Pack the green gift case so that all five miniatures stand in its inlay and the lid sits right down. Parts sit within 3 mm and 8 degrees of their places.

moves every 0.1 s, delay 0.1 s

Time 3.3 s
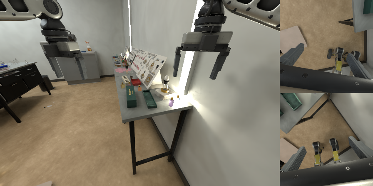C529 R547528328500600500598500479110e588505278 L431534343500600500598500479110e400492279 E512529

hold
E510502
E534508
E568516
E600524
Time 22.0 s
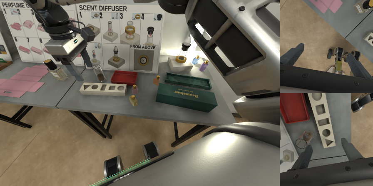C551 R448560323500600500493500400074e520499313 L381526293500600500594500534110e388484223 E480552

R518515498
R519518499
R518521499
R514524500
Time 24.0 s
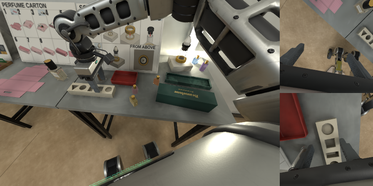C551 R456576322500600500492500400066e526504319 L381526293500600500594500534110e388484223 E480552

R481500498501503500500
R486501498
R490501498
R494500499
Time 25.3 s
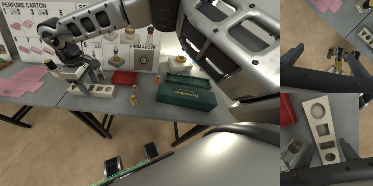C551 R446580321500600501489501401066e516508315 L381526293500600500594500534110e388484223 E480552

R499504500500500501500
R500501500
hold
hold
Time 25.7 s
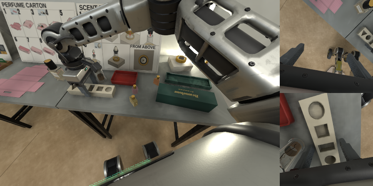C551 R446582321500600500489500401066e516509315 L381526293500600500594500534110e388484223 E480552

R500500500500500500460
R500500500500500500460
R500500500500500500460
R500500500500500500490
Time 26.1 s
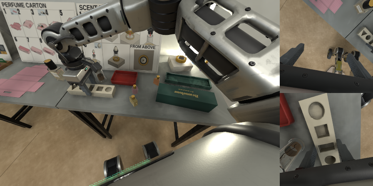C551 R446582321499600500489500401050e516509315 L381526293500600500594500534110e388484223 E480552

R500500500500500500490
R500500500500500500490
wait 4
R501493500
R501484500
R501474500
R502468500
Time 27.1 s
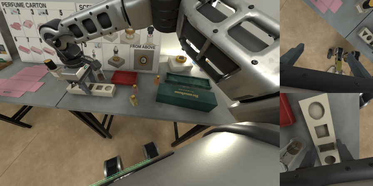C551 R446579321499600500489500401049e517508315 L381526293500600500594500534110e388484223 E480552

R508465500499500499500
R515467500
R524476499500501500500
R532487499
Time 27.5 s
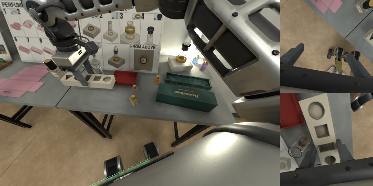C551 R450565321500600500489500401049e521501315 L381526293500600500594500534110e388484223 E480552

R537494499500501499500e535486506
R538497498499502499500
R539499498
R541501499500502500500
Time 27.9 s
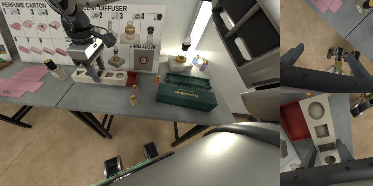C551 R464561320500600500487500401049e536495317 L381526293500600500594500534110e388484223 E480552

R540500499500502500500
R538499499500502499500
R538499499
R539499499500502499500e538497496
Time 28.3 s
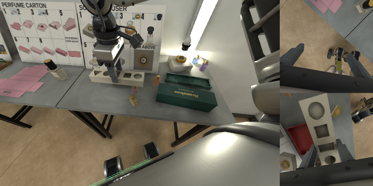C551 R481561320500600500484500401049e552493318 L381526293500600500594500534110e388484223 E480552

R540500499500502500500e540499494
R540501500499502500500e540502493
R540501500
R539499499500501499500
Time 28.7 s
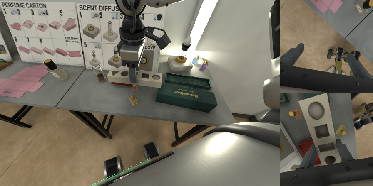C551 R498562319500600500481500402049e569493316 L381526293500600500594500534110e388484223 E480552

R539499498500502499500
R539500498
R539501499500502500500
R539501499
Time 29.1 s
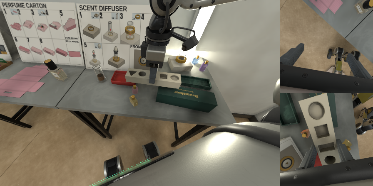C551 R515562319500600500479500402049e586497311 L381526293500600500594500534110e388484223 E480552

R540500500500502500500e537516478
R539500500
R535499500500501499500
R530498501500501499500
